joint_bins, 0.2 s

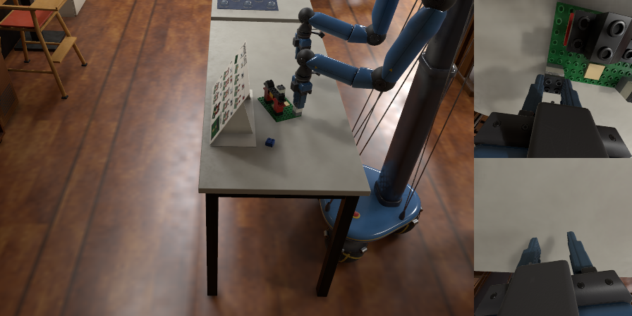R joints 18 -4 106 0 -103 -32, 395 -316 97, 0 0 -100, 25 -97 0, 46. L joints -30 9 86 0 -95 53, 438 10 65, 0 0 -100, 39 -92 0, 31. Torso joints 787. Base. Camera 777 1620 1203, -4 -74 -67, -100 2 4

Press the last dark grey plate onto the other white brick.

128 128 128 128 128 128 126 128 128 127 128 129 127 0 128 128 128 128
